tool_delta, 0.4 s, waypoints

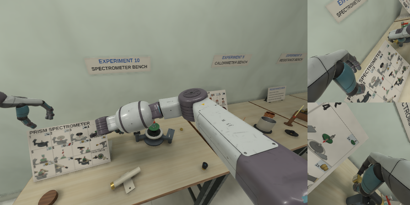R -235 540 574, 28 91 30, -24 -23 94, 15, tips 23 32 153, 24 79 155, 9 56 79. L -602 349 434, 0 100 0, -19 0 -98, 52, tips 21 -22 153, 33 -94 154, 9 -95 154. Base. Head -9 29. Camera 1556, 0 48 88, 100 0 0

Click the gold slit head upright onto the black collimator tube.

R496500501500500500486t503529490i504472490m500499501 L500500500500500500501t500501500m500499500 B500500500 E500500
